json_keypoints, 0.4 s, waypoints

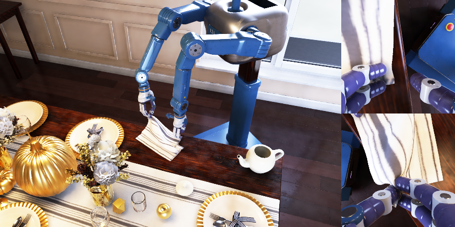R 590 7 115, 1 30 -95, 97 24 8, 0, tips 0 -6 147, 12 5 148, -12 6 148. L 462 137 18, -5 -2 -100, -84 -55 5, 28, tips 0 23 145, 12 -22 146, -12 -22 146. Camera 1003 1125 1220, -32 -66 -68, -89 46 -2
{"right": {"points": [589.2, -29.0, 229.8, 580.6, 5.0, 114.6, 599.9, 9.7, 116.3], "thumb": [0.0, -5.7, 146.8], "index": [11.5, 4.6, 147.6], "middle": [-11.5, 5.8, 147.8]}, "left": {"points": [467.6, 138.8, 137.7, 441.9, 123.6, 19.0, 482.1, 149.9, 16.7], "thumb": [0.0, 23.3, 145.1], "index": [11.5, -21.9, 146.3], "middle": [-11.5, -22.0, 146.5]}}

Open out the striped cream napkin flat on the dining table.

{"right": {"points": [589.5, -28.0, 230.0, 580.9, 5.1, 114.5, 600.2, 9.8, 116.2], "thumb": [0.0, 10.1, 138.8], "index": [11.5, -7.8, 141.9], "middle": [-11.5, -7.1, 142.1]}, "left": {"points": [469.7, 138.9, 154.7, 444.8, 123.7, 35.8, 485.6, 149.7, 33.8], "thumb": [0.0, 23.5, 145.1], "index": [11.5, -22.1, 146.4], "middle": [-11.5, -21.0, 146.5]}}
